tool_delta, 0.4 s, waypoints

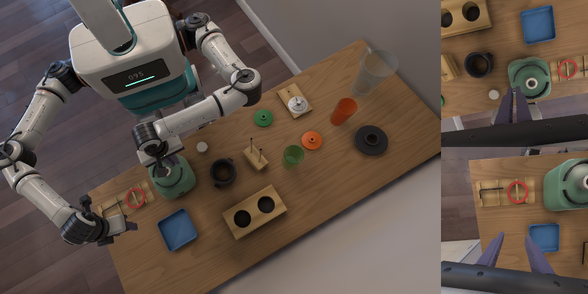R -424 899 11, 0 100 0, 96 0 29, 52. L -261 876 238, 0 100 1, -90 1 -44, 8. Base. Camera 1067, -11 95 31, 99 11 0

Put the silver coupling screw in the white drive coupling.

R500500500 L495552518499501507497 B500500500
